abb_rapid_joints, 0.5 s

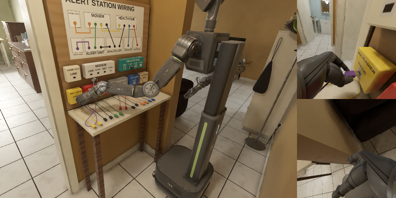R joints -50 42 0 108 97 -33 26, 209 -223 819, -3 94 -33, 70 -21 -68, 81, tips 13 -10 103, 18 89 104, 3 89 105, -11 90 102, -24 88 86. L joints 14 30 22 65 -5 -38 95, 534 639 910, 74 5 -67, 8 -100 1, 4, tips 12 -27 104, 13 -49 106, 5 -38 53, -9 -35 47, -18 -35 42. Torso joints 831. Base. Camera -367 1015 1386, 58 -68 -44, -74 -67 7
T_ROB_R: MoveAbsJ [-49.6,42.3,-0.4,108.5,96.8,-33.3,25.7], vmax, fine, tool0;
T_ROB_R: g_MoveTo 80.6;
T_ROB_R: Set_thumb [12.6,-10.3,103.3];
T_ROB_R: Set_index [17.7,89.0,104.3];
T_ROB_R: Set_middle [3.3,89.5,105.3];
T_ROB_R: Set_ring [-10.5,89.9,102.2];
T_ROB_R: Set_little [-23.7,87.9,85.8];
T_ROB_L: MoveAbsJ [13.5,30.5,21.8,65.0,-5.3,-38.2,94.6], vmax, fine, tool0;
T_ROB_L: g_MoveTo 4.4;
T_ROB_L: Set_thumb [11.5,-26.6,104.4];
T_ROB_L: Set_index [13.1,-49.1,105.9];
T_ROB_L: Set_middle [5.4,-38.0,53.1];
T_ROB_L: Set_ring [-8.5,-35.4,46.9];
T_ROB_L: Set_little [-18.4,-35.2,42.5];
Set_torso [830.9];
Set_base [0.0,0.0,0.0];

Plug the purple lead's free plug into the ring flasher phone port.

T_ROB_R: MoveAbsJ [-49.6,42.3,-0.4,108.4,96.8,-33.3,25.7], vmax, fine, tool0;
T_ROB_L: MoveAbsJ [16.4,29.1,22.0,62.9,-9.7,-38.9,96.7], vmax, fine, tool0;
T_ROB_L: g_MoveTo 0.0;
T_ROB_L: Set_thumb [14.4,-46.9,96.7];
T_ROB_L: Set_index [17.3,-28.4,96.7];
T_ROB_L: Set_middle [5.3,-38.0,53.1];
T_ROB_L: Set_ring [-8.9,-34.8,47.7];
T_ROB_L: Set_little [-18.0,-34.7,42.8];
